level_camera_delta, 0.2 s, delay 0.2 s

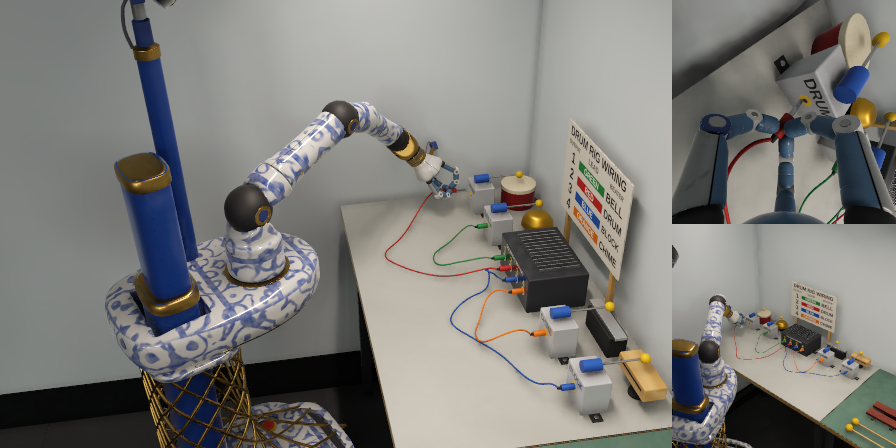R 278 1126 1968, 66 75 2, 42 -34 -84, 9, tips 0 -14 132, 8 4 130, -11 9 132. Base. Camera 1188, -3 53 85, 100 6 0

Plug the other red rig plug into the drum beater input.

R503500501501500499499t500503498i503502502m500495499 B500500500
